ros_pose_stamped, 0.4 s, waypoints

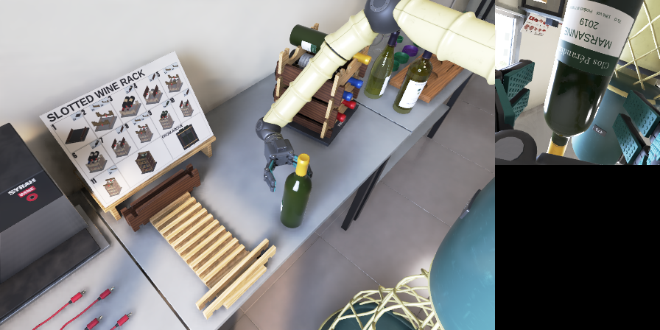R 568 -10 943, -85 53 0, -53 -85 0, 100. Base. Camera 276 491 1708, 43 -46 -77, -73 -68 0
pose: {position: {x: 0.5675, y: -0.0101, z: 0.9431}, orientation: {x: -0.679, y: 0.194, z: 0.681, w: 0.195}}
gripper: {position: 0.0996}
base: {forward: 0.0000, left: 0.0000, turn_left: 0.000}

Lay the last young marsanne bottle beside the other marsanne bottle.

pose: {position: {x: 0.5296, y: 0.0130, z: 0.9292}, orientation: {x: -0.681, y: 0.196, z: 0.678, w: 0.194}}
base: {forward: 0.0000, left: 0.0001, turn_left: 0.000}
